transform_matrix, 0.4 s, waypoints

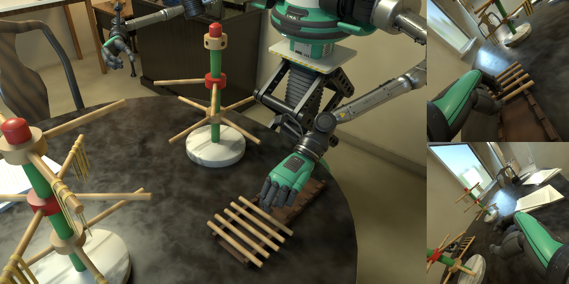R 638 -249 220, -11 96 -27, 99 11 1, 30, tips 15 24 124, 24 69 126, 6 69 125, -10 40 67, -21 39 59. L 604 379 57, 26 2 -97, -96 -10 -26, 16, tips 15 -32 124, 24 -62 125, 6 -62 125, -10 -40 66, -22 -39 59. Base. Camera 1019 674 627, -50 -61 -61, -78 63 0
right matrix: -0.039 0.994 -0.105 0.638 0.268 0.112 0.957 -0.249 0.963 0.009 -0.271 0.220; gripper: 0.030; thumb: 0.015 0.024 0.124; index: 0.024 0.069 0.126; middle: 0.006 0.069 0.125; ring: -0.010 0.040 0.067; little: -0.021 0.039 0.059
left matrix: 0.099 -0.962 0.255 0.604 -0.995 -0.096 0.022 0.379 0.004 -0.256 -0.967 0.057; gripper: 0.016; thumb: 0.015 -0.032 0.124; index: 0.024 -0.062 0.125; middle: 0.006 -0.062 0.125; ring: -0.010 -0.040 0.066; little: -0.022 -0.039 0.059
base: 0.000 0.000 0.000

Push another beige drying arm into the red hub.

right matrix: -0.039 0.994 -0.106 0.638 0.268 0.112 0.957 -0.249 0.963 0.009 -0.270 0.220; middle: 0.006 0.069 0.126
left matrix: 0.108 -0.960 0.258 0.609 -0.994 -0.103 0.031 0.382 -0.003 -0.260 -0.966 0.032; thumb: 0.015 -0.031 0.125; index: 0.024 -0.062 0.126; middle: 0.006 -0.062 0.126; little: -0.021 -0.039 0.059
